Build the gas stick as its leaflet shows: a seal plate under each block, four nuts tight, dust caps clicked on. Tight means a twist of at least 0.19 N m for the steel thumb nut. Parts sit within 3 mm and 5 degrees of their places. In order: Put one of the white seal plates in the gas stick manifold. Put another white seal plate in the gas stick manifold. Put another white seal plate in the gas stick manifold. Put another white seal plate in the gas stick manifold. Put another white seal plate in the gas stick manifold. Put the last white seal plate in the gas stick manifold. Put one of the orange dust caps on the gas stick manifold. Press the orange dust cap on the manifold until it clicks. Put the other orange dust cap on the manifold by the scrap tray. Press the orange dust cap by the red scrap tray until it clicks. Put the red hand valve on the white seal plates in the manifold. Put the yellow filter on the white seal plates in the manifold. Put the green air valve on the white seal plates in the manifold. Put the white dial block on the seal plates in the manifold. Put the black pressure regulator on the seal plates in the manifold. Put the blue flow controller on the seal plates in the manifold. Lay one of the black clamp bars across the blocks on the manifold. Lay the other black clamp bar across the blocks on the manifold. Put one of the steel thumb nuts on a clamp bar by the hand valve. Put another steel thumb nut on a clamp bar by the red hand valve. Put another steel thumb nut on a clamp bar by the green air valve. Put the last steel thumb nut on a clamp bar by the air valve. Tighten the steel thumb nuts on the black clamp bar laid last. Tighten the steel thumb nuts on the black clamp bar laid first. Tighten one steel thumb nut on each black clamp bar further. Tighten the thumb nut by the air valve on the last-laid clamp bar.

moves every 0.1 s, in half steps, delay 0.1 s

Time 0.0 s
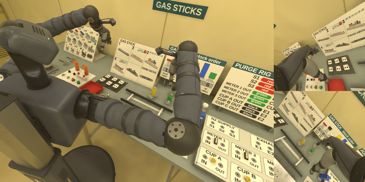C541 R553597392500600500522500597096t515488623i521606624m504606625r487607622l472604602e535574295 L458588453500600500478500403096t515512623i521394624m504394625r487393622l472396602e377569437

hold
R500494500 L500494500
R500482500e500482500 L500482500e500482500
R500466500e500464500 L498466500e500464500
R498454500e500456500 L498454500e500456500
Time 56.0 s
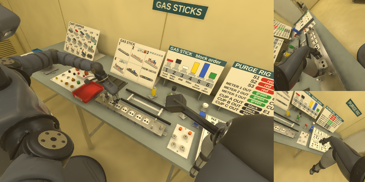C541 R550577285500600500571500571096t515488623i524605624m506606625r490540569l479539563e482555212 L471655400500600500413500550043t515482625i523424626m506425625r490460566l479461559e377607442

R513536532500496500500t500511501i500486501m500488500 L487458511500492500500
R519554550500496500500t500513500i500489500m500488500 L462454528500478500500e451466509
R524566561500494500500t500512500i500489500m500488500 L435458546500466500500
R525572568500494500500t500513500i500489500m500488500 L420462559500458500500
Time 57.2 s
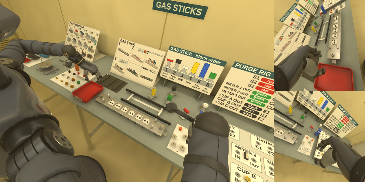C541 R562611316500600500563500578030t515523624i524568626m506569625r490540566l479539560e513576227 L437635424500600500401500489043t515482625i523424626m506425625r490460566l479461559e333590434

R515534530t500502500i500501500e511452523 L460484529500478502500
R519544542500496500500e513410540 L447478541500472502500
R518554552500494498500e521418557 L437474548500466500500
R522562561500494498500 L427470554500460500500
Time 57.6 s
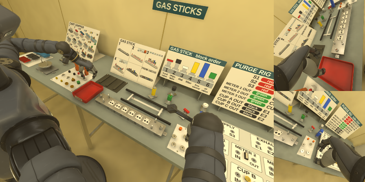C541 R565618322499600500562501579029t515525624i524568625m506568625r490540566l479539560e515566232 L429632430500600500404500473043t515482625i523424626m506425625r490460566l479461559e325588430

R528570564500494500500i500499500 L420468557500456500500
R529574567502494500500 L420468559500456502500
R529574567502494499500 L422468557500458502500
R527574568502494499500 L437474546500466500500
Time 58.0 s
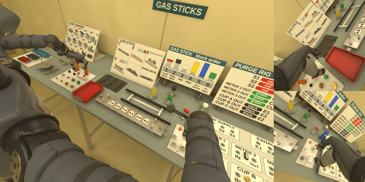C541 R571635338499600499557501582028t515525624i524568625m506568625r490540566l479539560e525557255 L410624444500600500419500441043t515482625i523424626m506425625r490460566l479461559e309581415

R527574568502494499500 L455482532500476500500e481502477
R529572567500494498500 L477492517500486502500e490504489
R528568562500494498500 Le498500500
R523554549
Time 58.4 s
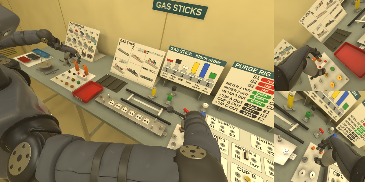C541 R575650351499600499553501585027t515525624i524567625m506568625r490540566l479539560e531561270 L402621450500600500429500429043t515482625i523424626m506425625r490460566l479461559e307581411

R517536533502498499500e508510562
R508516516e500492541
L498498500
hold
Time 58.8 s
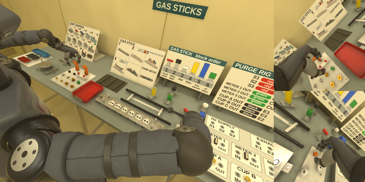C541 R579658360500600500551500586027t515525624i524567625m506568625r490540566l479539560e533565282 L402621450500600500430499429043t515482625i523424626m506425625r490460566l479461559e307581412

hold
hold
hold
R500512502e498494518
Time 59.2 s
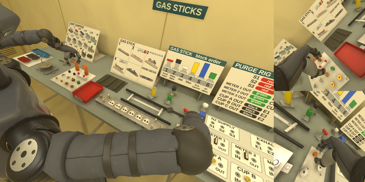C541 R579658359500600500552500586027t515525624i524567625m506568625r490540566l479539560e533565282 L402621450499600500430499429043t515482625i523424626m506425625r490460566l479461559e307581412

R500524502e498492534
R501526502500498500500e496492540
R504520501e495492536
R502510499e497494522
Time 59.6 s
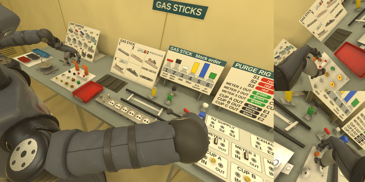C541 R579663360500600500551500586027t515525624i524567625m506568625r490540566l479539560e532564290 L402621450500600500430499429043t515482625i523424626m506425625r490460566l479461559e307581412

R500502500500502500500e498496508
hold
Rt500504500i500495500m500496500
Rt500511500m500489500
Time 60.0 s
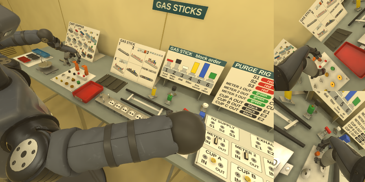C541 R579664360500600500551500586027t515526624i524567625m506568625r490540566l479539560e532563291 L402621450500600500430499429043t515482625i523424626m506425625r490460566l479461559e307581412

R500500500i500494500m500495500
Rt500505500i500494500m500494500
Rt500500499i500499499m500498499
Rt500505498i499498499m500495498r500501499l500500499
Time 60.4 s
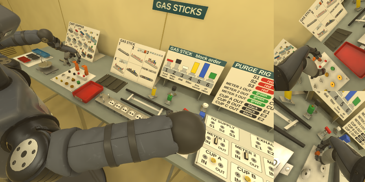C541 R579664360500600500551500586013t515534625i524562626m506562626r490540566l479539560e532563291 L402621450500600500430499429043t515482625i523424626m506425625r490460566l479461559e307581412

Rt501510497i499498499m500495498r500500497l501500497
hold
R500496500i500497499r500500497
R498476500i499496499m499494498r500500497l501500497
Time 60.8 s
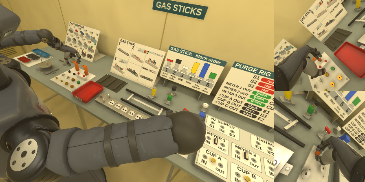C541 R579664360500600500551500586011t515535624i524561625m507560626r490540563l479539557e532563291 L402621450500600500430499429043t515482625i523424626m506425625r490460566l479461559e307581412

R496454501r500500497e493470488
R484440506500498500500r500500497e487460485
R468438513498496500500m500495498r500500497l500500498e484454488
R445454522498492500500e481454502
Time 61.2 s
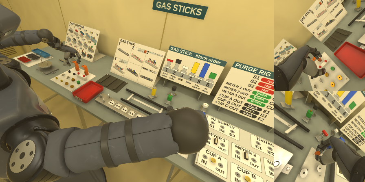C541 R577654361500600500551500586011t515534624i523561625m506559626r490540560l479539554e529555288 L402621450499600500430499429043t515482625i523424626m506425625r490460566l479461559e307581412

R429472530500492500500e480456516
R431488530500492502500t500508498r500501498l500501498e480464524
R440494527500492502500e484474523
R443498523500492500500e492486508
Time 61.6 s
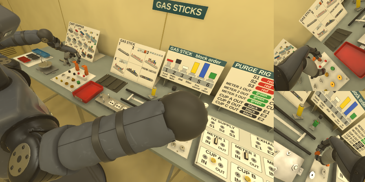C541 R564648366500600500546500589011t515534624i523561625m506559626r491540558l479540553e526548291 L402621450500600500430499429043t515482625i523424626m506425625r490460566l479461559e307581412

R439498524500492500500i500497499m500496498r499501499l500501499e498496501
R434498527500492502500e500500500
R429498530500492502500e505508495
R419498536500492500500t499508497r500502500l500501500e516526485
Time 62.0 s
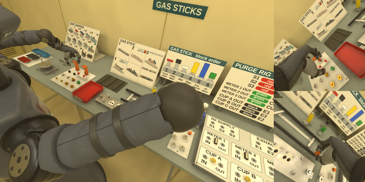C541 R549648372500600499539501592011t515534624i524560625m506559625r490541556l478541551e525546293 L402621450500600500430499429043t515482625i523424626m506425625r490460566l479461559e307581412

R410498540502490500500e523542483
R406496539502488500500e519540496
R406496539500488500500t501510497i499496499m500494498r500501499e507522520
R404496540500490500500t501508498i499497499
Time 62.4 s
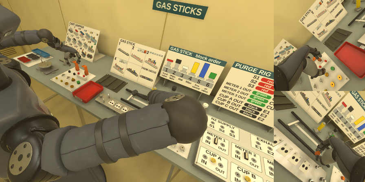C541 R529647380500600500532500595011t514535624i524560625m506560625r490543556l478542551e528553293 L402621449499600500430499429043t515482625i523424626m506425625r490460566l479461559e307581412

R401496542500488500500m500495498e498514543
R406496541500488500500e508538535
R436498526502492500500e512540519
R475500508t501509497e507520506
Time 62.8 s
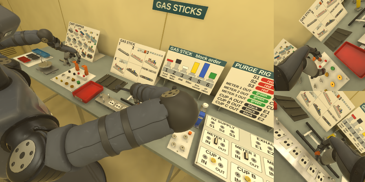C541 R508646389500600500524500597011t515534624i523560625m506559626r490543556l478542551e529559300 L401621450500600500430499429043t515482625i523424626m506425625r490460566l479461559e307581412

Rt501508498e502506499
hold
hold
R518498484500510500500
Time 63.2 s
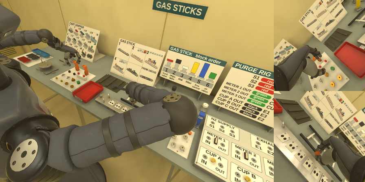C541 R507646390500600500524500597011t515534624i523560625m506559625r490543556l478542551e529560300 L402621450500600500430499429043t515482625i523424626m506425625r490460566l479461559e307581412

R542498463500520500500
R563496443500528502500
R578496435500534500500
R583496430498536500500e500488434
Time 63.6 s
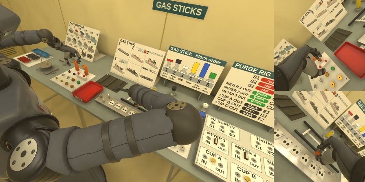C541 R518645381500600500539500592011t515534624i523560625m506559625r490543556l478542551e531560288 L402621450500600500430499429043t515482625i523424626m506425625r490460566l479461559e307581412

R581496429498538500500t500510497i500497499m499494497e494484439
R581494431500538500500t500509497e491478444
R581496431500538500500t501510497e490484446
R578502435498536500500t501511497i499496499e495502452
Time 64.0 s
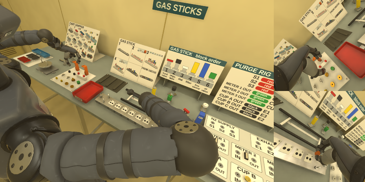C541 R536644366499600500564500577010t515535624i524560625m506559625r490543556l478542551e530556275 L402621450500600500430499429043t515482625i523424626m506425625r490460566l479461559e307581412

R568512442498530500500t501512497e496506464
R543524465500518500500t501509497e498498493
R518532486500508500500t500507498i499497499m500496499
R502522499
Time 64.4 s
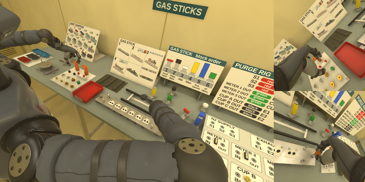C541 R548648355499600500577500564010t515535624i524561625m506559625r490543556l478542551e529558271 L402621449500600500430499429043t515482625i523424626m506425625r490460566l479461559e307581412

hold
R500500500499500498500
hold
hold
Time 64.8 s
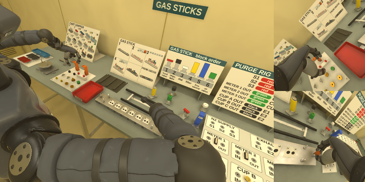C541 R548650355500600500577500563010t515535624i523561625m506559626r490543556l478542551e530558271 L402621450500600500430499429043t515482625i523424626m506425625r490460566l479461559e307581412

R500508500
R500516498
R500520498 L500500500
R500518498t500506498i500498499m500496498
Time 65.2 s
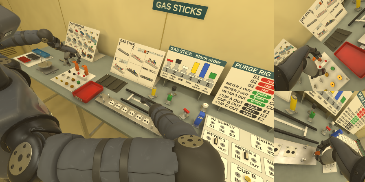C541 R548652355500600499577500563010t515535624i523561625m506559626r490543556l478542551e530560272 L402621450500600500430499429043t515482625i523424626m506425625r490460566l479461559e307581412

Rt500502500i500499500m500499500
Rt500499500i500501500m500501500
R500502500t500498500i500502500m500503500
Rt500497500i500504500m500504500
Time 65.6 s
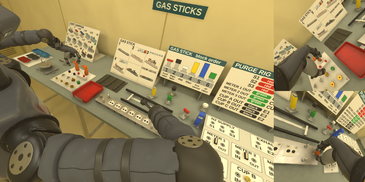C541 R548654355500600500577500563012t515534624i524562625m506560626r490543556l478542551e531560272 L402621450500600500430499429043t515482625i523424626m506425625r490460566l479461559e307581412

Rt500496500i500505500m500505500
Rt500494500i500505500m500506500r500498504l501498503
Ri500502500l500499503
Rm501502500r500498507l501498505
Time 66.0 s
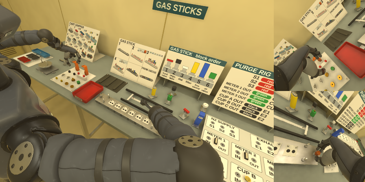C541 R548654355500600500577500563023t514529624i524567625m506566625r490542558l478541553e531561273 L402621450500600500430499429043t515482625i523424626m506425625r490460566l479461559e307581412

Rr500500504l500499503
R500496498t501499500r500500502
R499478498r500500502l500500502
R496464493
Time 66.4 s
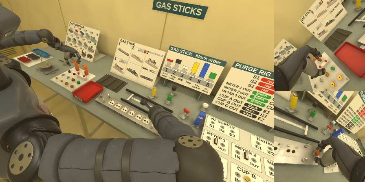C541 R548654355500600500577500563026t515527624i524567625m506567625r490541562l478540556e530559272 L402621450499600500430499429043t515482625i523424626m506425625r490460566l479461559e307581412

R488474481r500500502
R486494474r500500502l500500502
R490508481
R496516491
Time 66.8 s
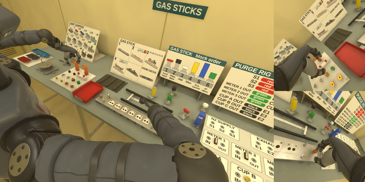C541 R546649351500600500577500563026t515526624i524567625m507567625r490541565l478540559e529559266 L402621450500600500430499429043t515482625i523424626m506425625r490460566l479461559e307581412

R500520498
R500520500i500501500
R499520498500500502500
R499516498i501503501
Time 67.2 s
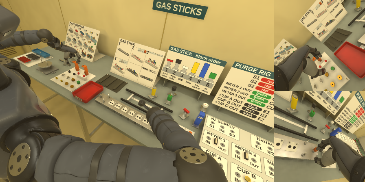C541 R546651351501600501577499563025t515526624i523565624m507567625r490541566l478540559e530560266 L401621450500600500430500429043t515482625i523424626m506425625r490460566l479461559e307581412

R499504498i501503502
R499488498i501504502
R500474500
R500466500i500501500
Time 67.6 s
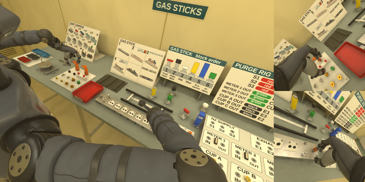C541 R546650351500600500577500563027t515526624i524568626m507567625r490541566l478540559e529558265 L402621450499600500430499429043t515482625i523424626m506425625r490460566l479461559e307581412

R498476500i500499500
hold
hold
hold
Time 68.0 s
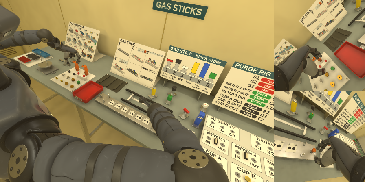C541 R545646351500600500577500563027t515526624i524568626m507567625r490541566l478540559e528557265 L402621450500600500430499429043t515482625i523424626m506425625r490460566l479461559e307581412

hold
hold
R503498497
R510494492499502498500
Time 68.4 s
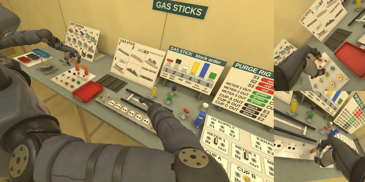C541 R546645350500600500577500563026t515526624i524568626m507567625r490541566l478540559e528557264 L402621450500600500430499429043t515482625i523424626m506425625r490460566l479461559e307581412

R518488484499504496500
R528484476499506496500
R535480467498506493500e489490470
R543474459498508491500e485490468
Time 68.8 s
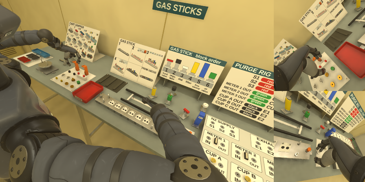C541 R550643346503600499579499561026t515526624i524568626m507567625r490541566l478540559e527556261 L402621450500600500430499429043t515482625i523424626m506425625r490460566l479461559e307581412

R547470452498510491500e483494459
R549470444496512491500e481498452
R548470438496512491500e479504450
R545472433498512493500e476508445
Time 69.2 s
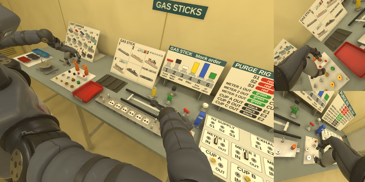C541 R562636333510599496584493554026t515526624i524568626m507567625r490541566l478540559e522556249 L402621450500600499430499429043t515482625i523424626m506425625r490460566l479461559e307581412

R543476432497512495500e476514445
R537480433499512498500e476522447
R532486436498510500500e477528449
R524492442500508500500e478532454
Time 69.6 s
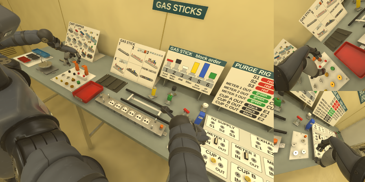C541 R570631320512599495588492547026t515526624i524568626m507567625r490541566l478540559e518559240 L402621450500600499430499429043t515482625i523424626m506425625r490460566l479461559e307581412

R516500450500504502500e481540458
R511506462501502504500e486550464
R507512473501500506500e491554471
R502516484502496507500e495556480
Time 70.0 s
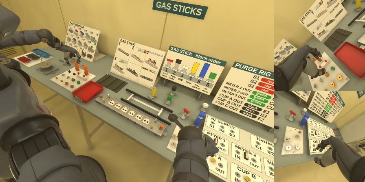C541 R574632311509599496589493545026t515526624i524568626m507567625r490541566l478540559e514568230 L402621450500600500430499429043t515482625i523424626m506425625r490460566l479461559e307581412

R497518497502492507500e497552487
R493516511502490507500e503556495
R489516520502488507500e509554504
R489512530502486507500e510548509
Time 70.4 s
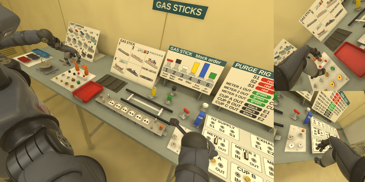C541 R573635311504600498587497550026t515526624i524568626m507567625r490541566l478540559e513580227 L402621450500600500430499429043t515482625i523424626m506425625r490460566l479461559e307581412

R488512532501484506500e514546512
R489508538501484504500e516540518
R488504540501484502500e516530520
R489500538502484500500
